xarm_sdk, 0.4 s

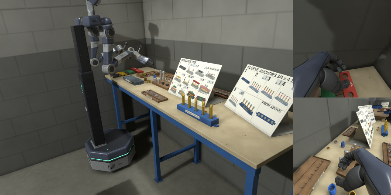R 469 -225 162, 62 4 -78, 17 -98 9, 25, tips 15 27 124, 23 67 125, 6 68 125, -10 41 66, -21 39 60. L 470 298 170, 71 3 -71, 5 -100 0, 26, tips 15 -26 125, 24 -68 125, 6 -67 125, -10 -40 66, -21 -39 59. Base. Camera -498 -1979 595, 42 83 -35, 88 -48 -8
right.set_servo_cartesian([469.0, -225.4, 161.8, 173.4, -38.3, 13.9])
right.set_gripper_position(225)
right.move_thumb(15.1, 26.7, 124.2)
right.move_index(23.3, 66.7, 125.2)
right.move_middle(6.3, 67.6, 125.1)
right.move_ring(-10.0, 40.7, 65.5)
right.move_little(-21.3, 38.7, 59.6)
left.set_servo_cartesian([469.9, 298.3, 169.6, 179.7, -45.0, 3.1])
left.set_gripper_position(233)
left.move_thumb(15.5, -26.1, 124.8)
left.move_index(24.0, -67.6, 125.4)
left.move_middle(6.2, -67.3, 125.4)
left.move_ring(-10.3, -39.9, 66.0)
left.move_little(-21.4, -39.2, 59.4)
base.move(0.0, 0.0, 0.0)

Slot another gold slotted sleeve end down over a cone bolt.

right.set_servo_cartesian([468.8, -171.2, 152.0, 168.9, -29.3, 31.5])
right.set_gripper_position(227)
right.move_thumb(15.2, 26.6, 124.2)
right.move_index(23.4, 66.0, 125.2)
right.move_middle(6.2, 68.1, 125.1)
right.move_ring(-10.1, 40.8, 65.3)
right.move_little(-21.1, 38.6, 59.5)
left.set_servo_cartesian([469.8, 298.2, 169.6, 179.7, -45.0, 3.1])
left.set_gripper_position(232)
left.move_thumb(15.4, -26.1, 124.8)
left.move_index(24.0, -67.0, 125.5)
left.move_middle(6.2, -67.2, 125.5)
left.move_ring(-10.3, -40.1, 65.5)
left.move_little(-21.1, -38.4, 58.7)
base.move(-0.1, -0.1, 0.0)
